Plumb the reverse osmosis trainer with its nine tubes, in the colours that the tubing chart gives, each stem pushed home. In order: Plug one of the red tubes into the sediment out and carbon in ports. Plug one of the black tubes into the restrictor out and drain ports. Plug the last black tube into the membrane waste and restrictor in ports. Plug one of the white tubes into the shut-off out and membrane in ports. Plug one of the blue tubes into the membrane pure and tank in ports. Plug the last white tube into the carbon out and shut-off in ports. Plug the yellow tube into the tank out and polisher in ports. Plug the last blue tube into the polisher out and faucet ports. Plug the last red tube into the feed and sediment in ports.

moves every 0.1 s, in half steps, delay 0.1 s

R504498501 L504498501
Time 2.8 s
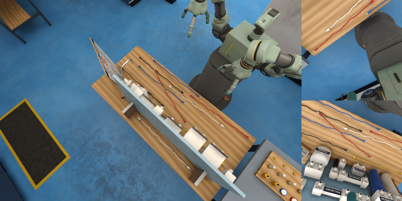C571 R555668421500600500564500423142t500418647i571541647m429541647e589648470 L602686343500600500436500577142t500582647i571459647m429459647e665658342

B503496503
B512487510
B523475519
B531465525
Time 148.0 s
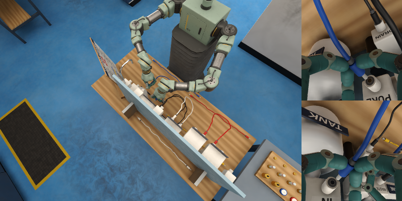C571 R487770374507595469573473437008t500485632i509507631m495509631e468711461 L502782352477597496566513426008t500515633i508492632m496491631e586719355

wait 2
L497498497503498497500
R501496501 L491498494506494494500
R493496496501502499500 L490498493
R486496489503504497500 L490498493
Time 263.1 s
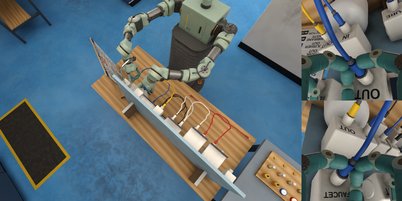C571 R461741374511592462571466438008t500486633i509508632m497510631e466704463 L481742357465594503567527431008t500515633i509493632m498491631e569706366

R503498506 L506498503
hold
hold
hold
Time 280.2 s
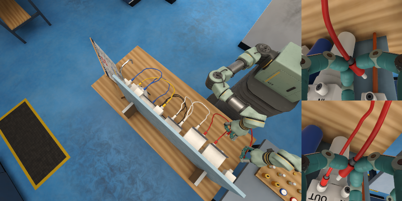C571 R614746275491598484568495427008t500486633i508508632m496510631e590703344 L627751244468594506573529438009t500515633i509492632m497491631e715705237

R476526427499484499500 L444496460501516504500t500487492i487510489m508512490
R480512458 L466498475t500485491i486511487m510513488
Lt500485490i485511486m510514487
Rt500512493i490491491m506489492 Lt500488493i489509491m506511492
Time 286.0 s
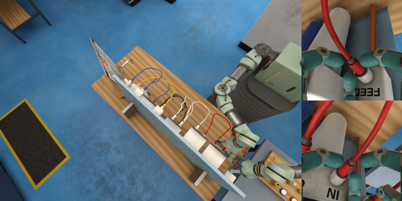C571 R606750256490598480575494434027t500479633i519510632m484514632e597709335 L613750231460592502567530432026t500521633i519490632m484488632e706708241

R497494503i498500500m493497501 L503496500t500499500m498503501
R497488506m494495501 L507490501i499500500
R500478508m494495500 L511480503m498504500
R504466515m495494500 L518468507
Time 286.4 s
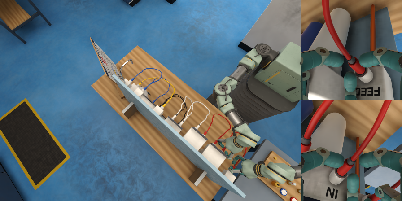C571 R607749256490598480575494434026t500480632i517510633m480512633e597708335 L614749231461592502567530432025t500520633i518490633m483489633e706707241

R515454531m497495500 L537456519m499503500
R528442555 L560446539m501500500
R541444579m500497500 L586446558m501499500
R549454595m504502500e462468547 L604454573
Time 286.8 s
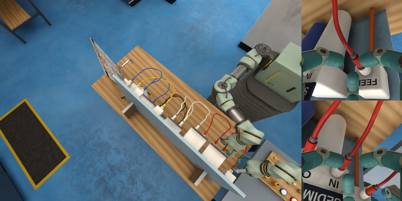C571 R610742262490598480574494433027t500480632i517510633m477507633e594702339 L621742235460592502567530432024t500520633i518490633m482491633e714703238

R554468605m505503500e460472556 L616466585
R554476608m505503500e463472556 L620472586m500499500
R552478610e468468553 L621478587
R551478611e471460556 L621478587
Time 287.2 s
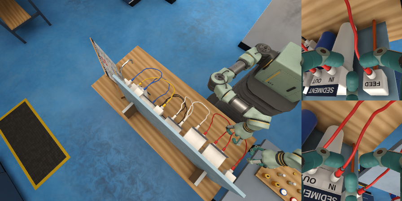C571 R618738278490597480574494433024t500480632i517510633m482510633e588696348 L640737247460592501567530432024t500520633i518490633m483490633e731699234

R553478612e475462551 L622480590
R554480614e479458550 L622478590
R551480608 L617480586
R547482598 L607480579
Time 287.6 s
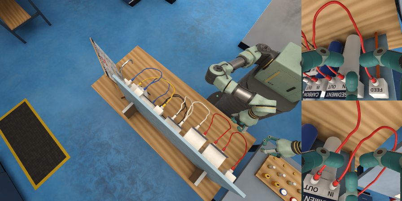C571 R627734295490597480574494433024t500480632i517510633m483510633e584689357 L659734261460592501567530432025t500520633i518490633m482490633e746695234

R536486577 L583486561
L551490539
R510496524
hold
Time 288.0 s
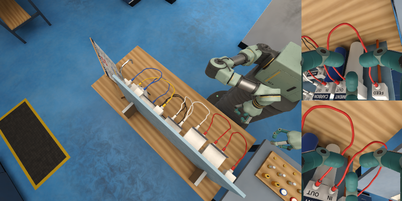C571 R631733304490598480574494433024t500480632i517510633m483510633e584685361 L670733268460592502567530432025t500520633i518490633m482490633e753692235

hold
hold
hold
R501496504
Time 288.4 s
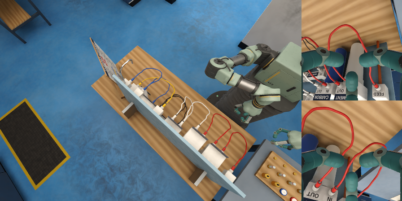C571 R631733305491598481574494433024t500480632i517510633m483510633e584685361 L670733268461592502567530433025t500520633i518490633m482490633e754692235

hold
R501496504 L499496504
hold
hold
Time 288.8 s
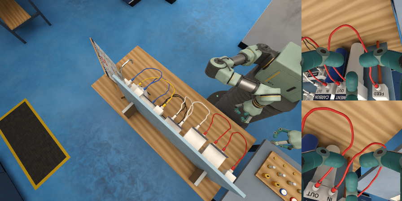C571 R631733305491598481574494433024t500480632i517510633m483510633e584684361 L670733268461592502567530432025t500520633i518490633m482490633e753692235

hold
L501498504
hold
hold
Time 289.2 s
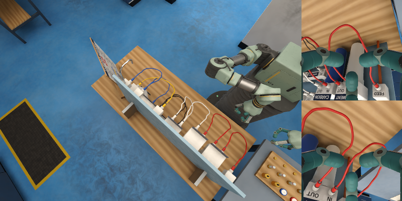C571 R631733305491598481574494433024t500480632i517510633m483510633e584684361 L670733268461592502567530432025t500520633i518490633m482490633e753692235

hold
hold
hold
hold
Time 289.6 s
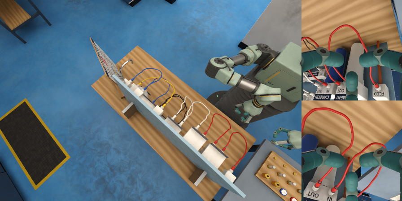C571 R631733305491598481574494433024t500480632i517510633m483510633e584684361 L670733268461592502567530432025t500520633i518490633m482490633e753692235

done
